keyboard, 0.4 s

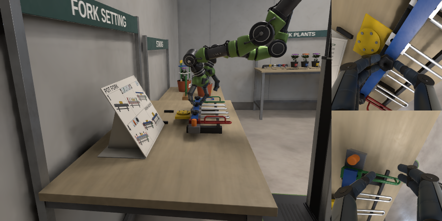R 271 265 1551, 17 98 5, 94 -17 28, 46, tips 0 -32 145, 12 31 147, -12 31 147. L 156 287 1304, -18 98 -5, 94 18 29, 26, tips 0 22 145, 12 -21 146, -12 -21 146. Base. Camera 396, -1 24 97, 100 4 0

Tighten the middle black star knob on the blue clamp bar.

R> x1 L> a1 s3 e47 x15
